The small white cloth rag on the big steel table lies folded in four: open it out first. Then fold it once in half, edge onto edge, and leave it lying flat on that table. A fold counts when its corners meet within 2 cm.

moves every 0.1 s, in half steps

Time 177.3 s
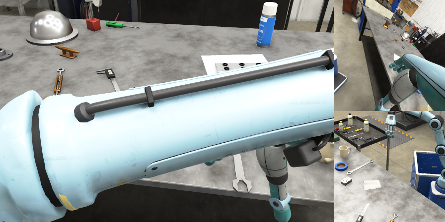C534 R529586332500600500441500581114t518487647i525624648m505625649r485625645l467623622e447550286

hold
Rm500498500
Ri497500500m500477498r500488501l500497501
Ri495500500m500448482r500451492l502474508
Ri494500499m502436454r502430465l507437495
Rm503454449r503441437l509428462
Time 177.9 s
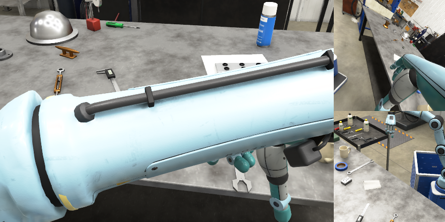C534 R529586332500600500441500581087t518487647i519621649m506562617r486562623l471575626e447550286

Rm502480464r503473445l506453446
Rr501495470l502487457
Rm500498492l499502481
Ri499501500m500500494r500500497l500501493
R491502516t500503501i499498500r500500499l501501497
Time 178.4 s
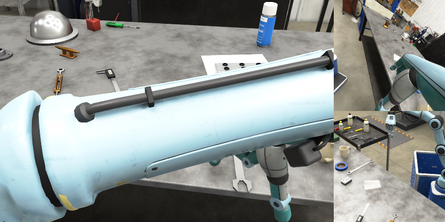C534 R529586332500600500441500581080t518487647i518619649m507551590r488548579l474546573e447550286

R478506540t500507501i500494500l501500498
R462516570500494500500t500510501i500491500
R451526594500490500500t500511500i500490499
R444534608500484500500t500510500i500490500
R441540614500482500500t500510500i500490498
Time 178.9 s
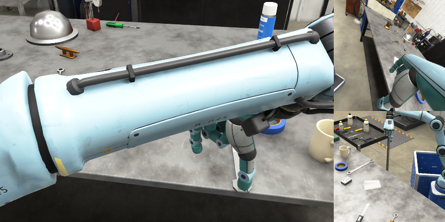C534 R521590349500600499436501577058t518502648i518604649m507552588r488548579l475546571e443549290

R439544613502482501500t500510499i500490492
R441546614503482499500t500510495i500490486
R440546611503482499500t500511488i501491483
R442548612503482499500t500511483i501491488
R442550612502482501500t501509485i501496494
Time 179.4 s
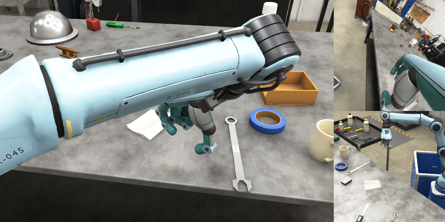C534 R509599370500600499427501569034t519519637i519588631m507552588r488548579l475546571e441549299

R442552612502482501500i501496499
R443554610502482501500t501504497
R443552610502482501500t500503499
R443554610502482501500i500499500
R443554610502482501500t500502500
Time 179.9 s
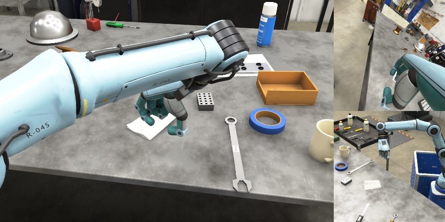C534 R496612396500600499418500557024t519526628i520584630m507552588r488548579l475546571e441553310

R443556610502482501500t500501500i500498500
R444558608502482501500t500503499i500496499m500500498r500500498l500500498
R444558608503482499500t501501500i499500500m501500500r501500500l501500500
R442560607503482499500i500501500m500500501r500500501l500500501
R442562607502484501500t500499500r500500501l500500501
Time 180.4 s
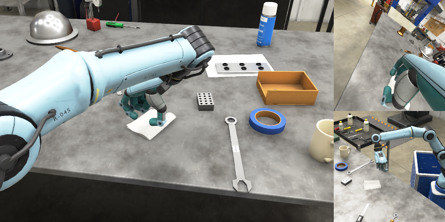C534 R483624420500600500411500545022t520528628i520583629m507552588r488548579l475546571e443559325

R445564607502486501500i500501500
R452558592500490500500
R461548572
R476532544
R488516523
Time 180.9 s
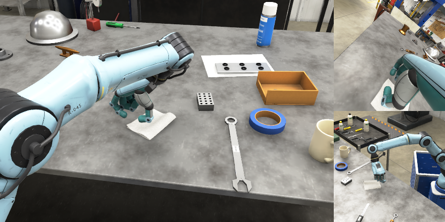C534 R475634436500600499408501540023t520527628i520584629m507552589r488548579l474546571e443568339

R496506507
hold
R501500498502500501500
hold
hold
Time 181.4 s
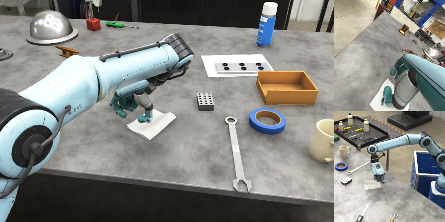C534 R475635437500600500408500540023t520527628i520584629m507552589r488548579l474546571e443568339

R495516509
R491532516
R488546523
R488546523501500503500
R491542516
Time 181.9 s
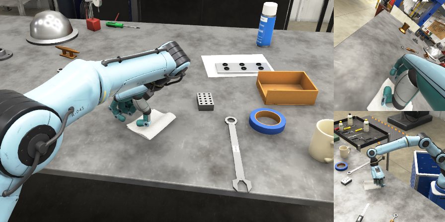C534 R473642440499600500408499540023t520527628i520584629m507552589r488548579l474546571e444570342

R496536507
R499526502
R500516500
R500508500
hold
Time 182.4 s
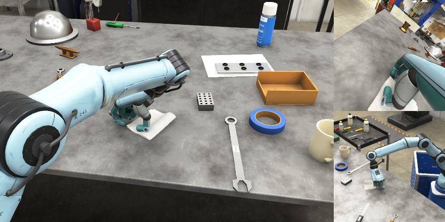C534 R472647441499600500408499540023t520527628i520584629m507552589r488548579l474546571e444571343

hold
R501502498t500501500i500498500
R504502497t501504500i501495500
R506502497
R506502497t501504500i501495500
R506502497i500495500
R506500497t500502501i500495500
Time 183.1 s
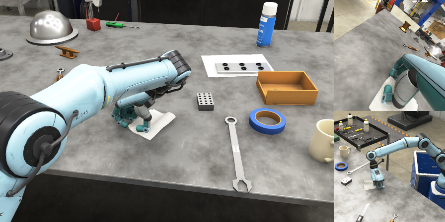C534 R473647440499600500408499540016t520532627i521578630m507552589r488548579l474546571e445571343

R506500497t500502501i500495500
R506500497t500503501i500495500
R506502497t501503500i501495500
R506502497t501503500i501495500
R506502497t500503500i500495500
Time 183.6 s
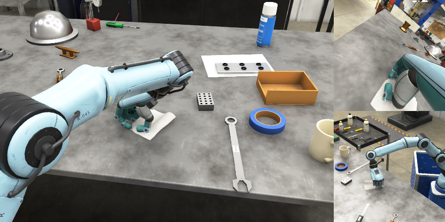C534 R475647440499600500408499540007t521537628i522571630m507552588r488548579l474546571e445572343

R506500497i500495500
Rt500503501i500494500
R503500499t500503500i501494499
Rt500504500i501494499
Rt500504500i501494499
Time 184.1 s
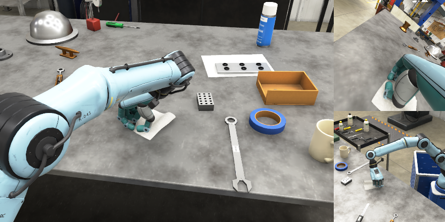C534 R476647439499600500408499540000t520541628i522564630m507552588r488548579l474546571e446572343

Rt500504500
Rt500504500i500495499
Rt500505500
Rt501507496i501492495m500500498r500500498l501500499
Rt502515492i503485490m500500496r500500496l501500497
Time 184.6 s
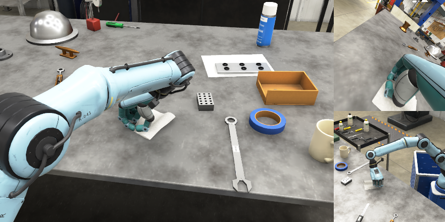C534 R476647439499600500408499540000t520544628i522562631m507552588r488548578l475546571e446572342

Rt504521487i505480484
Rt503520488i504480485m500500496r500500496l501501497
Ri504481486m500500496r500500497l501501497
Rm500500496r500500497l501501497
Rm500500496r500500497l500500497
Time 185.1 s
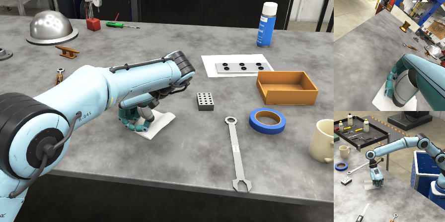C534 R476647439499600500408499540000t521545627i523561630m507552581r489548573l475547566e446572343

Rm500500496r500501497l500500497
Rr500501497
Rm500500497r499501497l500501497
Rm500501497
Rr499501498
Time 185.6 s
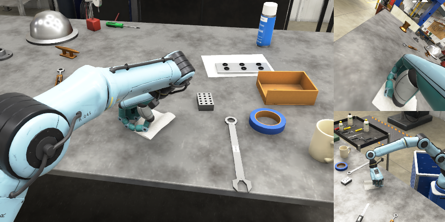C534 R476647439499600500408499540000t521545627i523561630m508552576r488549568l475548562e446572343

Rm500502498r500502499l500501499
Rr500502499
Rr500502499l500501499
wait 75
R494502506
R489502517
R477502533
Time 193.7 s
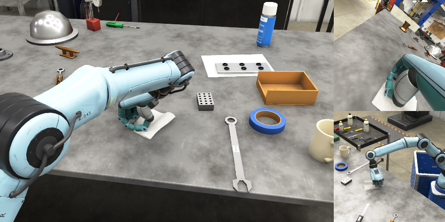C534 R475647440499600500408499540000t520545627i523561629m508554574r488551567l474550560e446572343

R468502546
R461502559
R458502566
R456502565
R459502560
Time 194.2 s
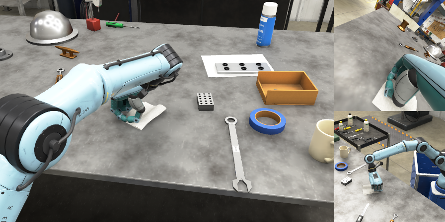C534 R468647452499600500408499540000t520545627i523561629m508554574r488551567l474550560e444577351

R467502548
R477502533
R486502517
R493502508
hold
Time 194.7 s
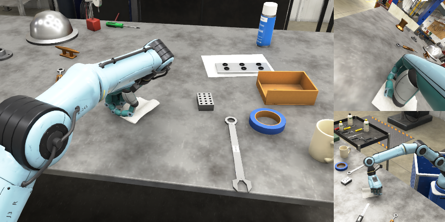C534 R463647459499600500408499540000t520545627i523561629m508554574r488551567l474550560e442581355

hold
hold
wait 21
R505474496500504500500
R512448491500508500500
R523426483500514500500
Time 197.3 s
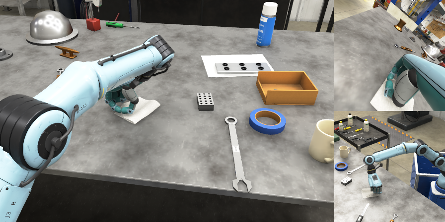C534 R464642458499600500409499542000t521545627i523561629m508554574r488551567l474550560e442580354

R532424474500516500500
R543430466500520500500
R551438460501522498500
R560452453501524498500
R563466450498524499500
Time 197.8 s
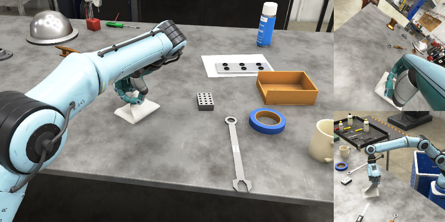C534 R474629451500600501417499556000t521545627i523561629m508554574r488551567l474550560e443573346

R567482448498524499500
R567496448498524499500
R564514448500524500500
R560526453500524500500
R551542460501522498500
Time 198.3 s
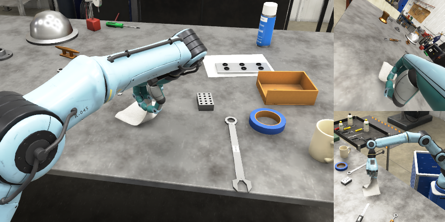C534 R486630441499600500427499569000t521545627i523561629m508554574r488551567l474550560e446568337

R544552465499520497500
R532564474498516499500
R521566482498514499500
R512552491
hold
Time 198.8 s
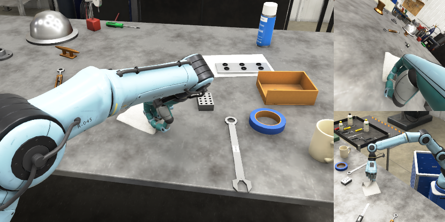C534 R493643435500600500436500577000t521545627i523561629m508554574r488551567l474550560e448567333

R501506498501502498500
hold
hold
hold
hold
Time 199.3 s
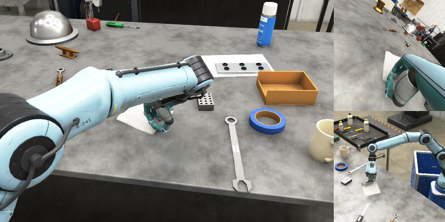C534 R493643435500600500437500577000t521545627i523561629m508554574r488551567l474550560e447566332

hold
hold
hold
hold
hold
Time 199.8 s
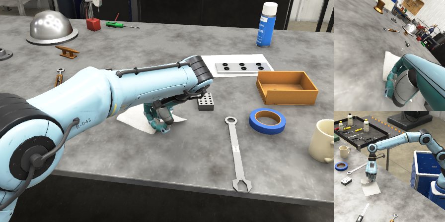C534 R493643435500600500437500577000t521545627i523561629m508554574r488551567l474550560e447566332

hold
hold
hold
hold
hold
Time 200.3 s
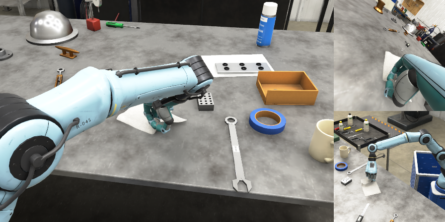C534 R493643435500600500437500577000t521545627i523561629m508554574r488551567l474550560e447566332

hold
hold
hold
hold
hold
R507486490
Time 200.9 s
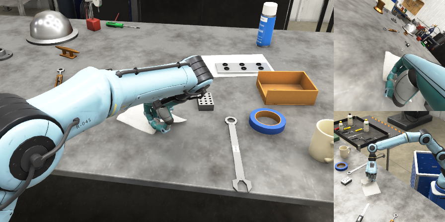C534 R493643435500600500437500577000t521545627i523561629m508554574r488551567l474550560e447566332

R518476480
R528476470
R530492466
R528510470
R520522476
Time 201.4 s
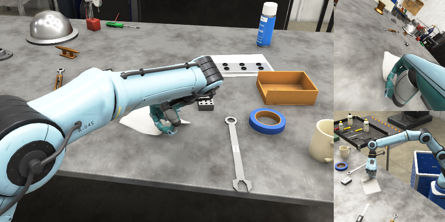C534 R498641429500600500437500577000t521545627i523561629m508554574r488551567l474550560e449565330

R512520486
hold
hold
hold
hold
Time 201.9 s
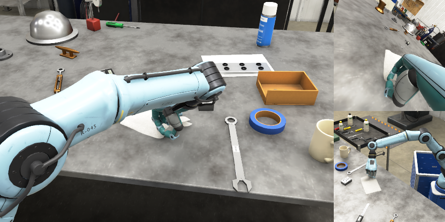C534 R499643428500600500437500577000t521545627i523561629m508554574r488551567l474550560e450565329

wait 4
R500498500t502515492i503487490m500499502r500500501l500500502
R501498498t501500499i500504497m500496505r500497504l501497503
R501496498t500485501i498517500m500496509r500496508l501498506
R504494497t499481502i497521500m500499507r500498506l501498508
R504492497t499482503i497521502m500500505r500500504
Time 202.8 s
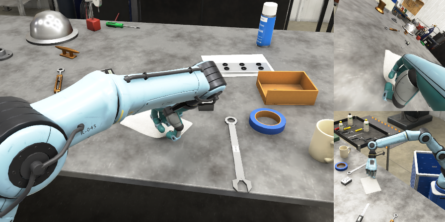C534 R500643428500600500437500577012t520534628i521575629m508550582r488548574l474547566e450565329

R507484495t499491501m500502506r500500502l500499504
R509476496500502500500t500497499r500500502l500500502
R506468506500514500500i500501500r500500502
R500466521500528500500r500500503
R494468536500546500500
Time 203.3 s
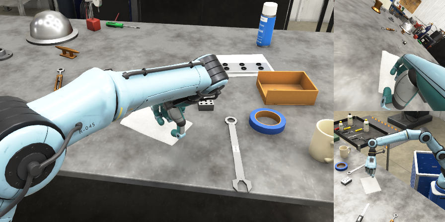C534 R501638429500600500442500581027t520525628i520587630m508552588r488548577l474547571e449564328

R493472546500560500500
R492478553500570500500
R490484556501574498500
R489490558501574498500
R491494559504574497500
